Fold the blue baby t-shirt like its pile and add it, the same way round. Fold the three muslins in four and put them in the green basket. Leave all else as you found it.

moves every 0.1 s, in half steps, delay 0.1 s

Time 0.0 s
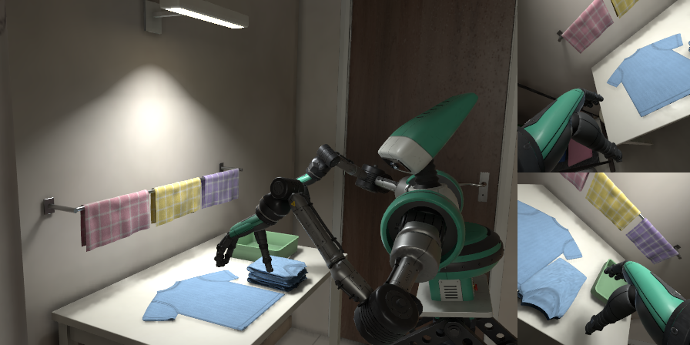C508 R534587635501600500408501540096t515488623i521606624m504606625r487607622l472604602e609566687 L496590518500600501592501460096t515512623i521394624m504394625r487393622l472396602e565596462

hold
B502502500
B508507500
B515513500
B523519500
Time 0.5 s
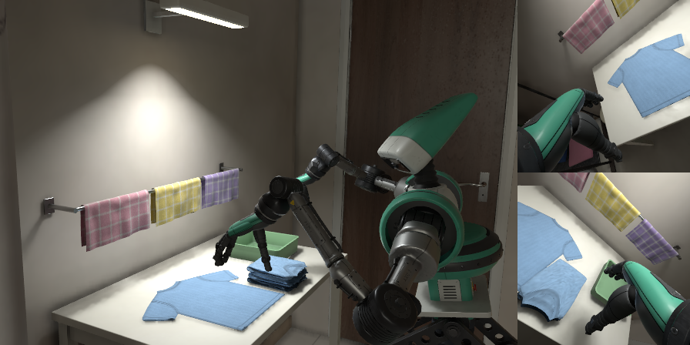C508 R531587634500600500408500540096t515488623i521606624m504606625r487607622l472604602e605566686 L493590517499600501592501460096t515512623i521394624m504394625r487393622l472396602e561596461

B529525500
B534530499
B537532499
B538533500
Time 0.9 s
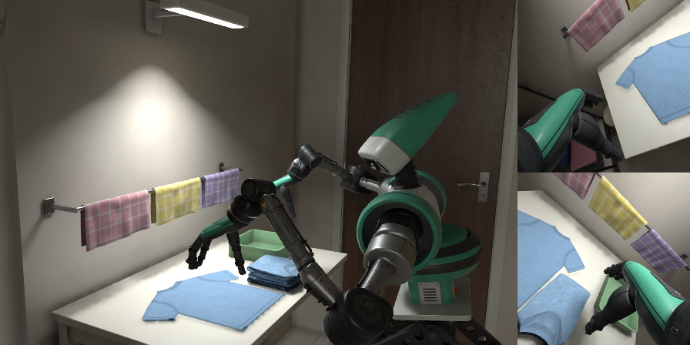C508 R516587629501600500408501540096t515488623i521606624m504606625r487607622l472604602e594566682 L478590513500600501592501460096t515512623i521394624m504394625r487393622l472396602e548596457

B538533500
B536532499
B533528499
B527524500
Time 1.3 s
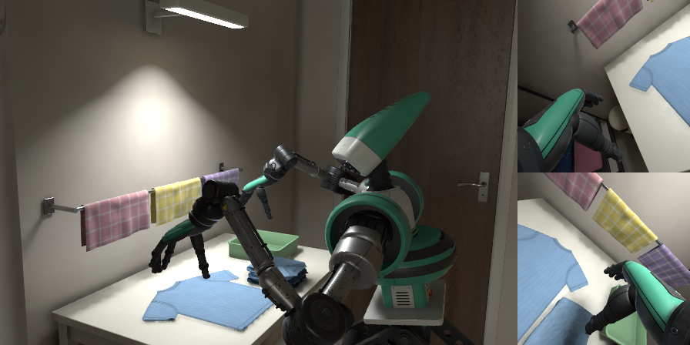C508 R496587623501600500408501540096t515488623i521606624m504606625r487607622l472604602e574566676 L458591507500600501592500460096t515512623i521394624m504394625r487393622l472396602e529596451

B521518500
B513511500
hold
hold
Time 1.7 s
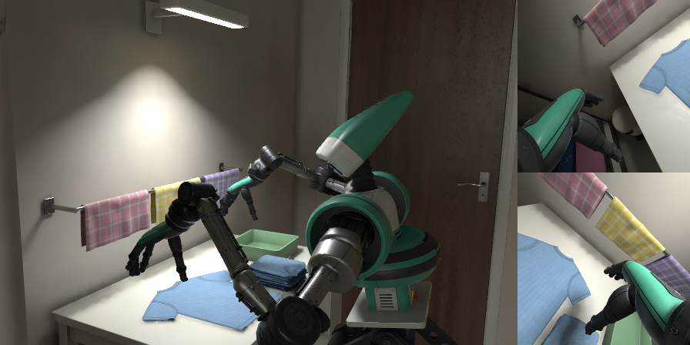C508 R486587620501600500408501540096t515488623i521606624m504606625r487607622l472604602e563566672 L448591503500600501592500460096t515512623i521394624m504394625r487393622l472396602e517596447

hold
hold
hold
hold
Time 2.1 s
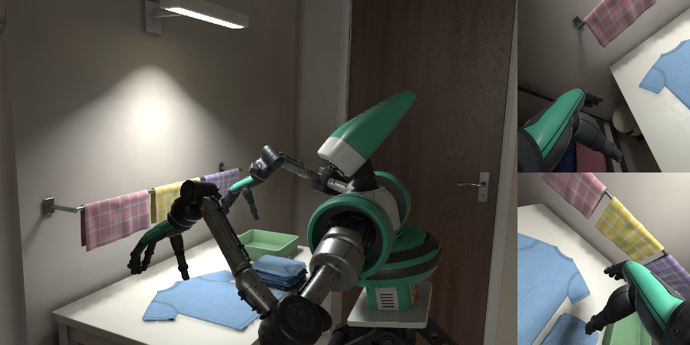C508 R487587620501600500408501540096t515488623i521606624m504606625r487607622l472604602e562566672 L449590504500600501592501460096t515512623i521394624m504394625r487393622l472396602e517596447

hold
hold
R503496500 L503496500
R501486498e495506496 L501488498e502492501
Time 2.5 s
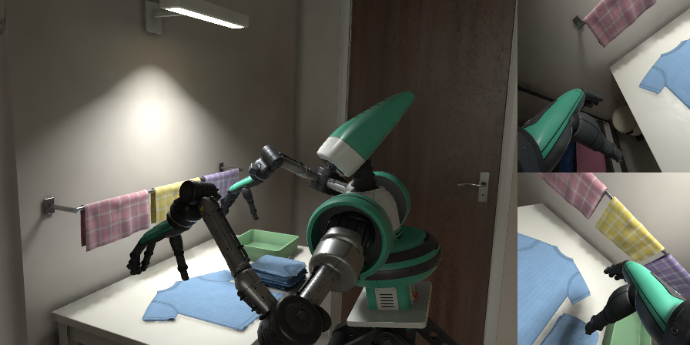C508 R487587620501600500408501540096t515488623i521606624m504606625r487607622l472604602e562566672 L449590504500600501592501460096t515512623i521394624m504394625r487393622l472396602e517596447

R501470498e494506489 L501470498e502476501
R501454498500500503500e495494485 L501454498502500501500e504456501
R504446498e496484483 L503444500e504444498
R503444500e496480483 L503444500e503442497
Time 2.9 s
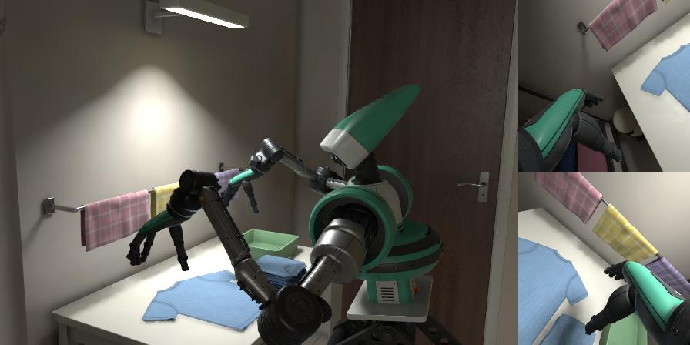C508 R487580620500600500408500540096t515488623i521606624m504606625r487607622l472604602e561566670 L449583504499600501592501460096t515512623i521394624m504394625r487393622l472396602e517591447

R500454500e498480485 L500454500e504450498
R499462502e502478486 L499462502e506456500
R497462500e502476486 L499462502e507454498
R500460500e500476484 L500460500e506452500
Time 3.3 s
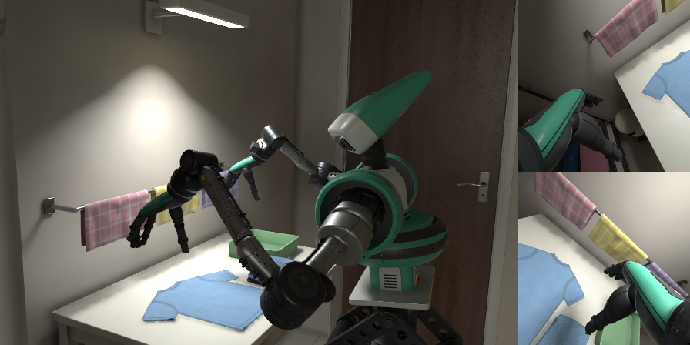C508 R487569620500600500408500540096t515488623i521606624m504606625r487607622l472604602e561560666 L449572504499600501592501460096t515512623i521394624m504394625r487393622l472396602e518577447

R500462500e499480483 L500460500e506454500
R499466502501500498500e500484484 L499464502e506458500
R497480500e500492484 L499478502498500499500e507468501
R497494500498500499500e499508486 L497494500
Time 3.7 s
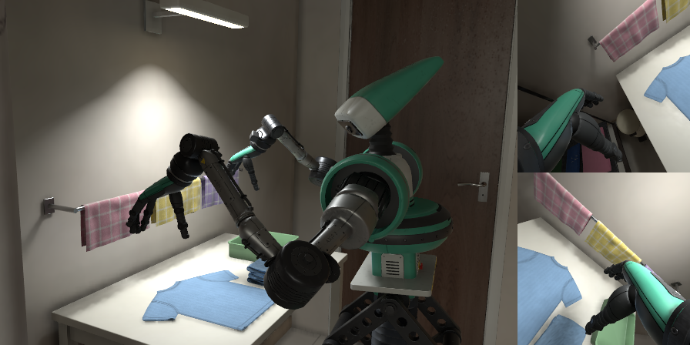C508 R487562620500600500408500540096t515488623i521606624m504606625r487607622l472604602e561557663 L449565504499600501592501460096t515512623i521394624m504394625r487393622l472396602e519570446

hold
hold
hold
hold
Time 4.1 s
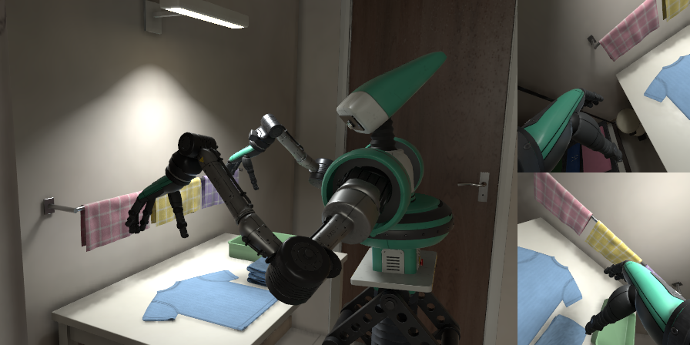C508 R487562620501600499408501540096t515488623i521606624m504606625r487607622l472604602e561558662 L448566504500600501592500460096t515512623i521394624m504394625r487393622l472396602e520568447

R503502481t500504501i500497501m500496500r500496500l500497502e494490498 L501506508t500497501i500503501m500504500r500504500l500503502
R504510461502502501500t500509501i500491501m500491500r500491500l500493504e490480496 L497516519500496500500t500491501i500509501m500509500r500510500l500507504
R504516447t500511501i500489501m500488500r500488500l500491504e486470495 L493524526500494500500t500488501i500511501m500512500r500512500l500509504
R500518442500502500500t500513500i500488500m500488500r500488500l501491504e482464493 L492526530499494502500t500488500i500512500m500512500r500512500l501509504
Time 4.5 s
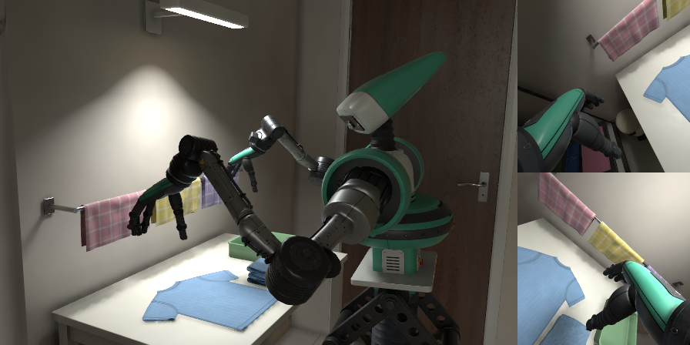C508 R487564615500600500409500541090t515495624i521598626m504600625r488600622l472599605e560556661 L448568506500600501592500462090t515506625i521402626m504400625r488401622l472401605e519568447

R500522436498502499500t500512500i500489500m500488500r500488500l501492503e476462485 L491532535499494502500t500489500i500511500m500512500r500512500l501508503
R504524432500504500500t500512500i500489500m500488500r500488500l500491502e475464483 L491534537502494501500t500488500i500511500m500512500r500512500l500509502
R505530427t500513500i500489500m500488500r500488500l500488501e468474472 L490540539502492501500t500487500i500511500m500512500r500512500l500512501
R503534423500504500500t500512500i500489500m500488500r500488500l500487500e465478467 L490542539500492500500t500488500i500511500m500512500r500512500l500513500
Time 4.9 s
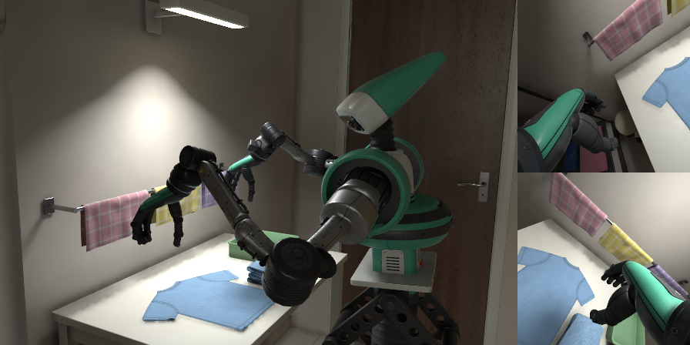C508 R487569602500600500410500543059t515510624i521584626m504584625r488584622l473587609e555549659 L446575514500600501594500466060t515491624i521416626m504416625r488416622l473413609e517569449

R500540421t500503500i500499500m500499500r500495500l500495500e460490457 L489544540499492502500t500501500i500501500m500501500r500505500l500506500
R502546419500502500500t501515498i500492499m500496499r500495500l500496500e460490455 L489550543500492500500t500491499i500505499m500502499r500504500l500504500
R503550420500502500500t500501500i500496500m500496500e461490453 L490554545500490500500t499500500i500503500m500503500r500502500l500502500
R502550422499504502500t500502500i500497500m500498500r500498500e462500446 L489554543500490503500t500496500i500505500
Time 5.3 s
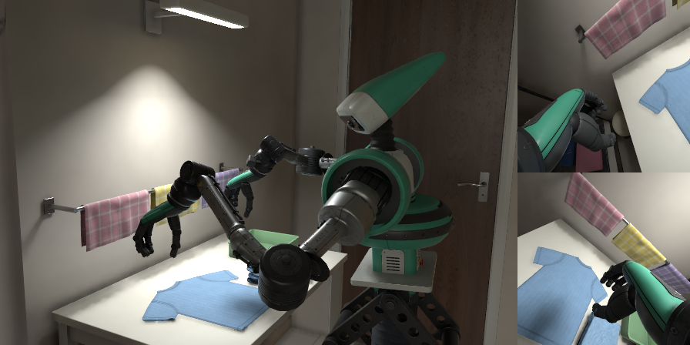C508 R488578585501600501410500544038t516523624i521575625m504577625r488575622l473577609e547546651 L444585522500600500596500472044t515482624i521424625m504422625r488425622l473423609e514574454

R502556422t501513497i500492498m500495499l500499500e465502446 L489558543499490502500t500497500i500501500m500500501
R500558423499502502500t500499500i500499500m500499500e466496441 L487558542500488500500t501481496i500509498m500503499
R502562428500502500500e469506441 L490560542500488500500t500499500i500501500m500502500
R500564431500502500500i500504501 L489560540502488501500
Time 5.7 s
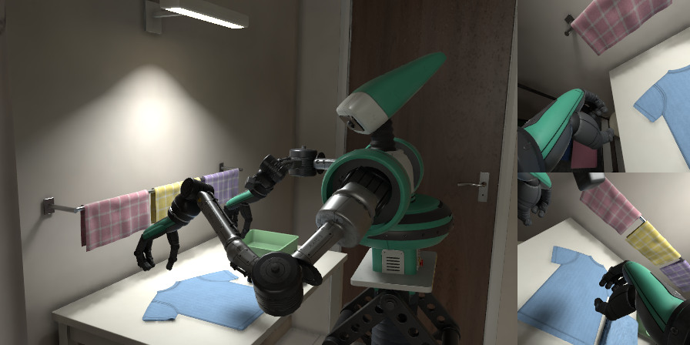C508 R488590569500600500411500546030t516527623i521570625m504573625r488574622l472576609e540545639 L441597531500600500598500480028t515471623i521430624m504426625r488426622l473424609e512580461

R501564435 L490560539500490503500
R500566439 L490560536499490502500
R501564445 L491558535500490500500
R499562449e494544449 L491556532500490500500
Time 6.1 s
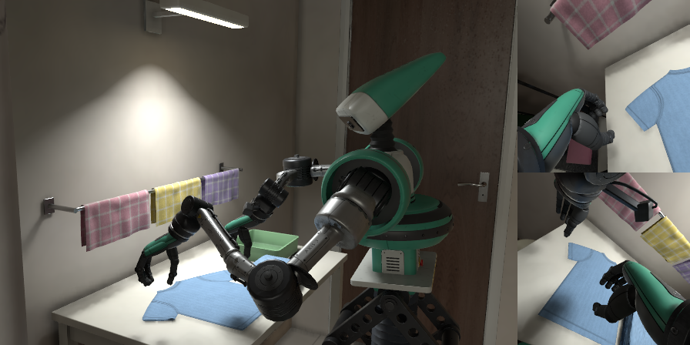C508 R487606554501600501412500547037t515521624i521573625m504573625r488574622l472576609e534553624 L439611540500600500599500489037t515479624i521427625m504427625r488426622l473424609e511588470

R500562455e501560453 L492556527500490500500
R499564459e508572457 L492552525500490503500
R499564465499502502500e514576462 L493550523500490503500
R499562470e519574463 L493548520500492500500
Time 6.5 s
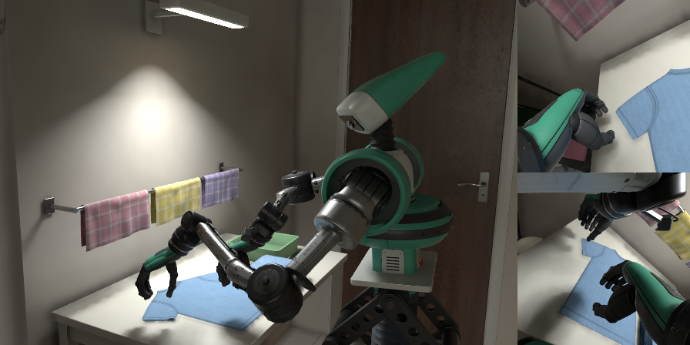C508 R487617546501600501412500547037t515521624i521573625m504573625r488574622l472576609e534562616 L437622545500600500600500495037t515479624i521427625m504427625r488426622l473424609e511591475

R498558475e522564469 L494544519500492500500
R498554477e522554472 L494540516500494500500
R500548482e521546476 L497534513500494500500
R500540484e518540479 L496528510499494502500
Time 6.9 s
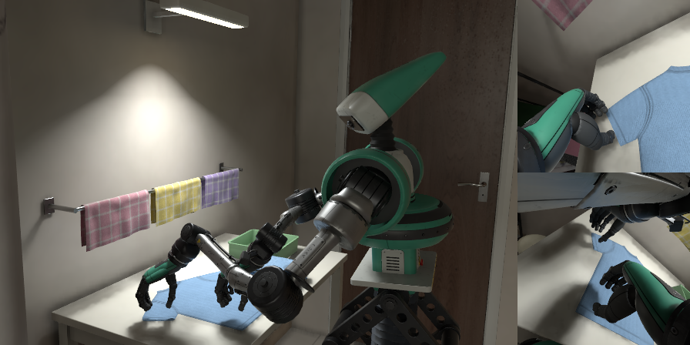C508 R487630541500600500412500548037t515521624i521573625m504573625r488574622l472576609e538576609 L435631549500600500600500500037t515479624i521427625m504427625r488426622l473424609e512594480

R499524492e513524488 L498516506
hold
hold
L503500500
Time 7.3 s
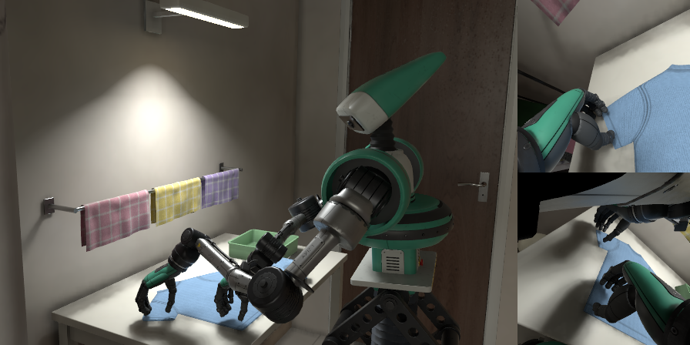C508 R486634539500600500412500548037t515521624i521573625m504573625r488574622l472576609e541581606 L435634550500600499600500503037t515479624i521427625m504427625r488426622l473424609e512595483

hold
hold
R500506500 L500506500
R500514500 L500514500
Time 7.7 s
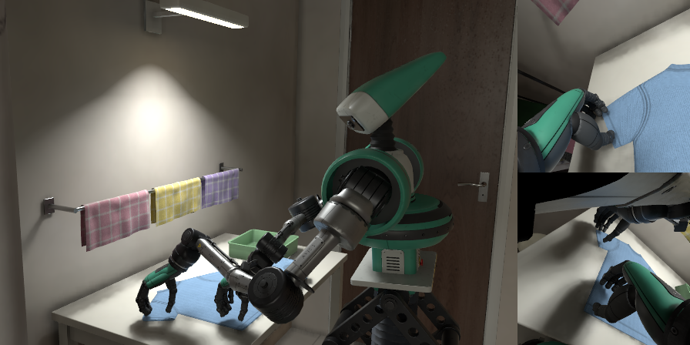C508 R486634539500600500412500548037t515521624i521573625m504573625r488574622l472576609e541581606 L435634550500600499600500503037t515479624i521427625m504427625r488426622l473424609e512595483

R500518500 L502518501
R499516502e508516497 L500516500
R500514500e511520496 L500514500
R500510500e511518496 L501510498
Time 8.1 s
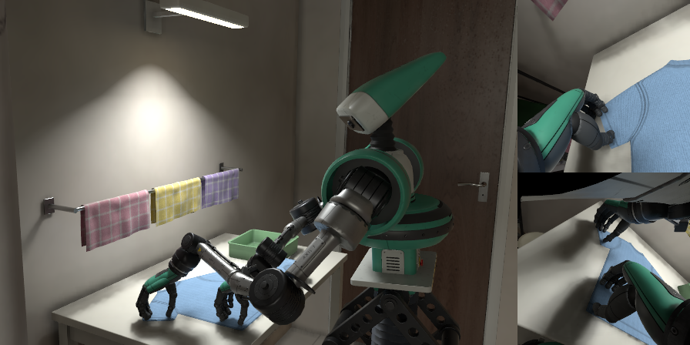C508 R486638539500600500412500548037t515521624i521573625m504573625r488574622l472576609e542583606 L435637550500600499600500503037t515479624i521427625m504427625r488426622l473424609e513596483

R500506500 L501506498
L501508498i500499500m500499500
R499502502 L500508500501500498500
hold
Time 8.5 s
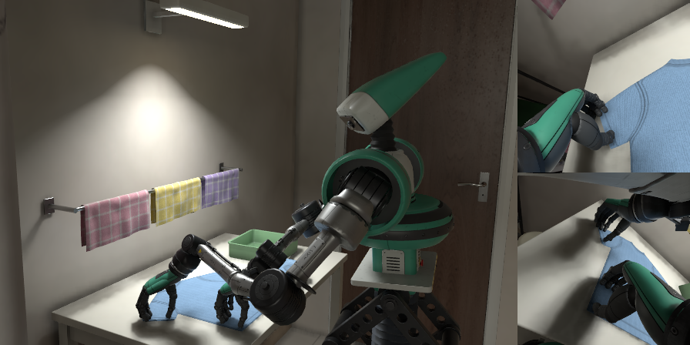C508 R486639539500600500412500548037t515521624i521573625m504573625r488574622l472576609e543585605 L435638550499600500600501503037t515479624i521428625m504427625r488426622l473424609e513596483

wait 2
R500500500
Lt501500500
R500504500502500501500
R500506500502500504500 Li501498501
Lm500498501
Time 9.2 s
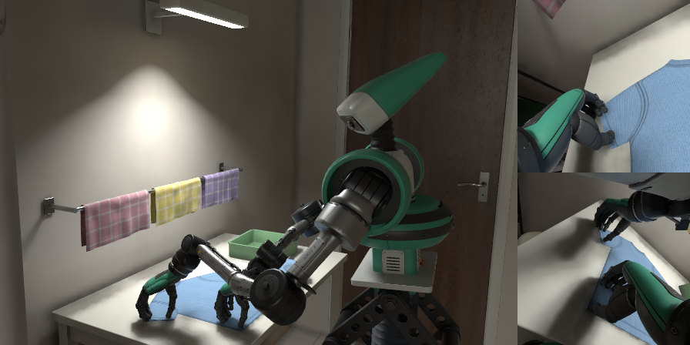C508 R486639539500600501412499548037t515521624i521573625m504573625r488574622l472576609e544585605 L435638550499600500600501503037t515480624i521428625m504427625r488426622l473424609e513596483

hold
hold
Li500498500
Rt500505500i500495500m500495500r500495500l500495500 Lt500495500i500505500m500505500r500505500l500505500
hold
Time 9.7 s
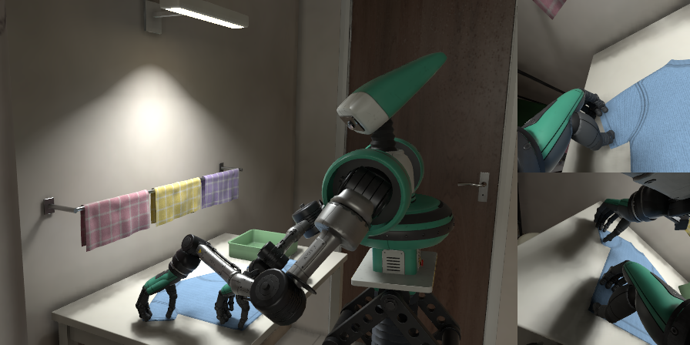C508 R487639539498600501412498548037t515521624i521573625m504573625r488573622l472576609e544586605 L435638550499600500600501503037t515479624i521428625m504427625r488426622l473424609e513596483

Ri500495500m500495500r500495500l500495500 Li500506500m500505500r500505500l500505500
Rt500504500i500495500m500495500r500495500l500495500 Lt500496500i500506500m500505500r500505500l500505500
Ri500495500m500495500r500495500l500495500 Lt500496500i500506500m500505500r500505500l500505500
Rt500503500i500495500m500495500r500495500l500495500 Lt500496500i500506500m500505500r500505500l500505500
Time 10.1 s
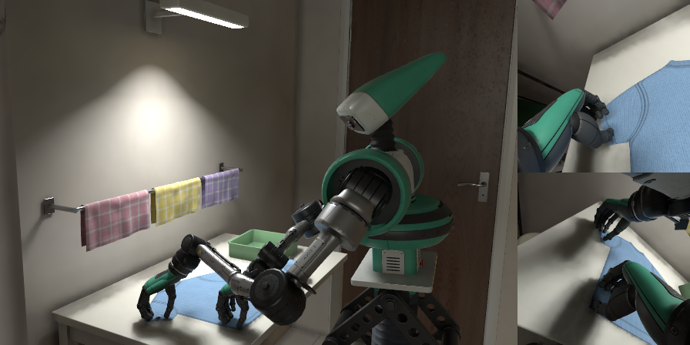C508 R487639539498600501412498548024t515526624i521565625m504565625r488565622l472568609e544586605 L435638550499600500600501503024t515474624i521435626m504435625r488434622l472432609e513596483

Rt500504500i500495500m500495500r500495500l500495500 Lt500496500i500507500m500505500r500505500l500505500
Rt500504500i500495500m500495500r500495500l500495500 Lt500495500i500507500m500505500r500505500l500505500
Rt500504500i500494500m500495500r500495500l500495500 Lt500495500i500507499m500505500r500505500l500505500
Rt500504500i500494500m500495500r500494500l500495500 Lt500495500i500507499m500505500r500505500l500505500
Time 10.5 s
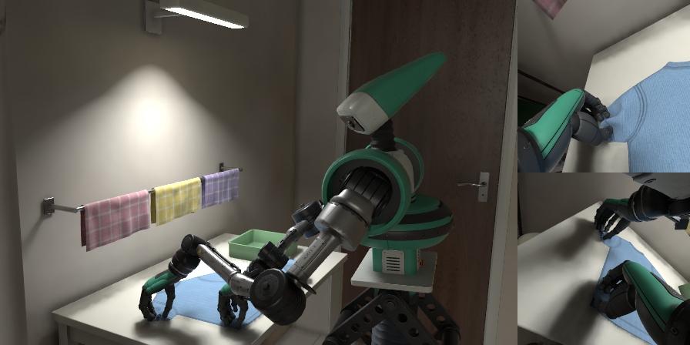C508 R487639539498600501412498548014t515530624i521559626m504559625r488559622l472561609e544586605 L435638550499600500600501503012t515469625i521442626m504441625r488441622l472439609e513596483

Rt500505500i500494500m500495500r500494500l500495500 Lt500495500i500506500m500505500r500505500l500505500
Rt500505500i500494500m500495500r500494500l500495500 Lt500494500i500505500m500505500r500505500l500505500
Rt500505500i500494499m500494500r500494500l500495500 L501508498t500494500i500506500m500505500r500505500l500505500
Rt500505500i500493498m500494500r500494500l501495500 Lt500493500i500506499m500505500r500506500l500505500
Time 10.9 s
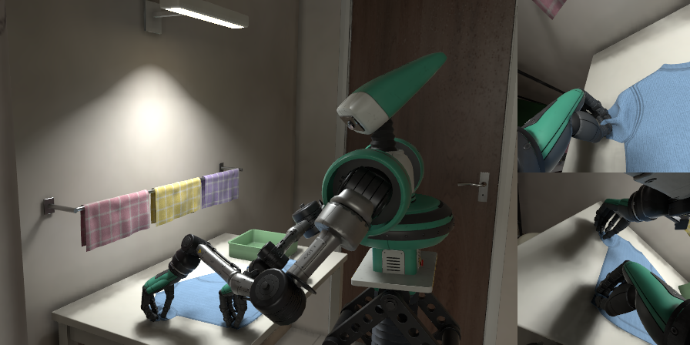C508 R487639539498600501412498548004t515534624i521553626m504554626r488553622l472556609e544586605 L435638550499600500600501503003t515465625i521448626m504446625r488446622l472444609e513596483

Rt500506500m500494500l501495500 Lt500492499m500505500r500506500l500505500
Rt500507500m500495500l500496500 Lt500496499m500506500l501504500
Rt501510497i499496498m500497498l500497500 Lt501480493i498510496m500505497
Rt503526490i498486495m501492496 Lt503466485i497518492m501508495
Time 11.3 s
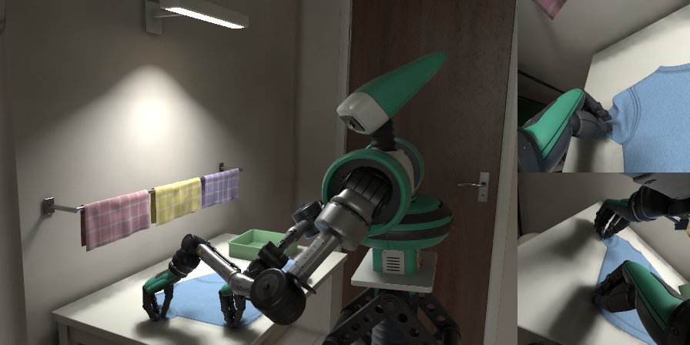C508 R486639539498600501412498548000t515536626i521551626m504549627r488548622l472549609e544586605 L435638550499600500600501502000t515465626i521450626m504450626r488453622l473450609e513596483

Rt505539480i497479490m501488493 Lt506456476i497524488m501510493
Rt506541477i497476488m501487493
Rr500499500
hold
